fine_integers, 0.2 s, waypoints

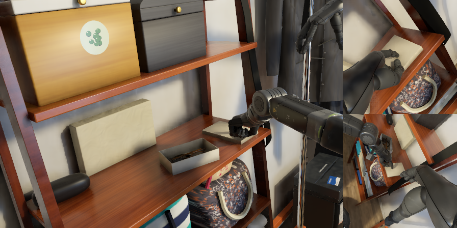R 257 -160 274, 0 0 -100, 100 0 0, 96, tips 15 -12 123, 21 106 124, 4 106 125, -13 107 122, -28 104 102. L 506 -105 6, 6 -13 -99, -40 91 -15, 0, tips 32 -78 94, 29 -119 117, 5 -40 64, -10 -38 59, -22 -38 54. Camera 698 806 466, 3 -94 -34, -99 0 -11
25689,-15966,27363,-22213,-22192,-54,9600,1494,-1194,12309,2112,10563,12425,394,10617,12531,-1255,10667,12163,-2815,10435,10224,50590,-10517,626,-6380,30364,-2217,0,3247,-7833,9443,2897,-11862,11733,533,-4041,6437,-986,-3754,5859,-2204,-3780,5414

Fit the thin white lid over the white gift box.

25719,-15940,27356,-22223,-22197,-40,9600,1493,-1193,12310,2112,10562,12425,393,10616,12531,-1256,10666,12164,-2815,10434,10224,48988,-8096,-174,-6026,30569,-1673,0,3321,-7848,9451,2828,-9853,12445,531,-4042,6427,-1010,-3709,5914,-2177,-3734,5457
